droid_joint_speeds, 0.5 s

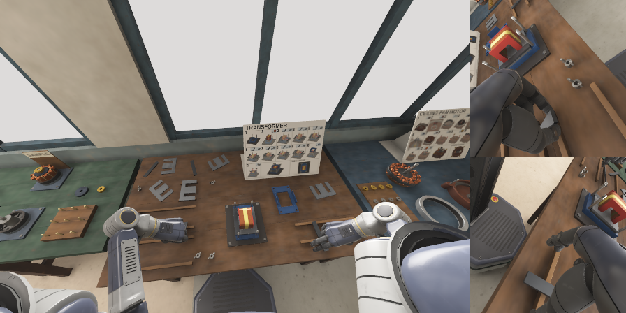R joints -62 -54 72 88 87 -90 -115, 206 -387 855, -2 0 -100, -2 100 0, 96, tips 15 -12 123, 24 105 124, 7 106 126, -10 40 66, -21 39 59. L joints -8 -9 27 107 41 -107 -100, 280 187 867, 1 0 -100, 0 100 0, 6, tips 15 -32 124, 15 -61 125, 6 -45 63, -10 -43 56, -22 -42 51. Torso joints 680. Base. Camera 109 -9 1541, 65 -7 -76, -10 -99 0

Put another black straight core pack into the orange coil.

[0.00, 0.00, 0.00, 0.00, 0.00, 0.00, 0.00, 0.00, 0.000, 0.000, 0.000, 0.000, 0.000, 0.000, 0.000, 0.000, 0.000, 0.000, 0.000, 0.000, 0.000, 0.000, 0.000, 0.00, 0.02, 0.00, 0.01, 0.00, -0.02, 0.01, 1.00, 0.004, 0.002, -0.001, 0.000, 0.000, 0.000, 0.000, 0.000, 0.000, 0.000, 0.000, 0.000, 0.000, 0.000, 0.000, 0.000, 0.000, 0.000, 0.000]
